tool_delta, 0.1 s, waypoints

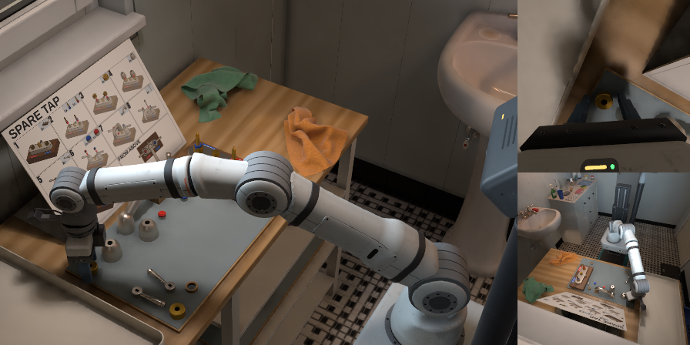R -340 1189 1005, 0 100 0, -4 0 100, 51. Base. Camera 1215, 1 67 74, 100 -1 0

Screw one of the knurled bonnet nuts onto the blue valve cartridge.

R500500500500501500468 B500500500
